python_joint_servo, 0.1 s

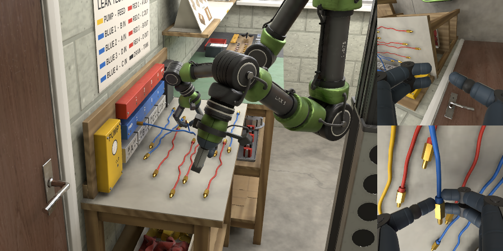R joints 11 20 58 -21 -107 -38, 515 -335 903, 6 3 -100, 90 44 7, 7, tips 0 -14 127, 12 10 131, -12 11 131. L joints 45 -13 137 -1 -100 -136, 330 384 1143, 23 -37 -90, 16 93 -34, 24, tips 0 21 130, 12 -20 130, -12 -20 131. Torso joints 837. Base. Camera 187 1257 1614, 18 -90 -40, -98 -21 2
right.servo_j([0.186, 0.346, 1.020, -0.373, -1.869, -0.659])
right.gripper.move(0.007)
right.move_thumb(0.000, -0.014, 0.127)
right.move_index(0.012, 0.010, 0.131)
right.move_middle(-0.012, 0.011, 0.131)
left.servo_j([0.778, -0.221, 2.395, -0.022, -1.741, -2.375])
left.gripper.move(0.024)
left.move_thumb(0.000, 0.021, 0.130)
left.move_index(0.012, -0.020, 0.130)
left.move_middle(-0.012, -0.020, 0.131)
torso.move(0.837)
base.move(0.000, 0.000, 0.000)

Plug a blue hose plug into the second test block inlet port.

right.servo_j([0.148, 0.298, 1.156, -0.404, -1.864, -0.816])
right.gripper.move(0.000)
right.move_thumb(0.000, -0.007, 0.124)
right.move_index(0.012, 0.004, 0.127)
right.move_middle(-0.012, 0.003, 0.126)
left.move_thumb(0.000, 0.021, 0.129)
left.move_middle(-0.012, -0.020, 0.130)
